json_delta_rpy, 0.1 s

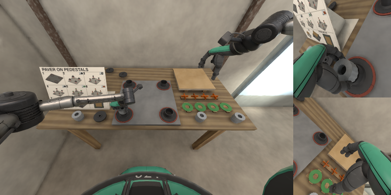R 512 -290 324, 0 0 -100, 98 18 0, 84, tips 15 -3 125, 24 96 126, 6 97 125, -10 40 66, -21 40 59. L 469 155 75, 0 0 -100, -57 -82 0, 50, tips 15 -13 124, 24 -78 125, 6 -78 125, -10 -40 59, -21 -39 54. Base. Head 0 45. Camera 107 0 588, 66 0 -75, 0 -100 0

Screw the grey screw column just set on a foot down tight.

{"left": {"position": {"x": 0.1, "y": -0.5, "z": -0.5}, "rotation": {"roll": 0.0, "pitch": 0.0, "yaw": -1.0}, "grip": 0.37}}
